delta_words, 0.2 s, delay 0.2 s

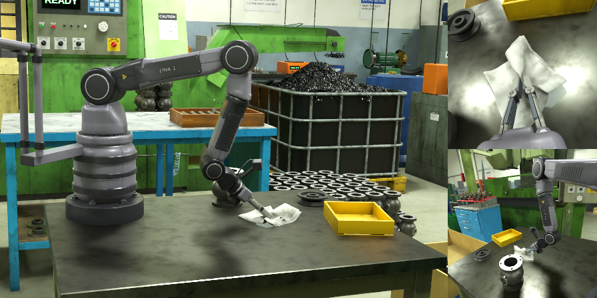R 122 455 1595, 72 65 24, 31 1 -95, 3. Camera 1274, 0 18 98, 100 -3 0

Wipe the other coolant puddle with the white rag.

R left 8 down 1 near 48 cw 5 close 2
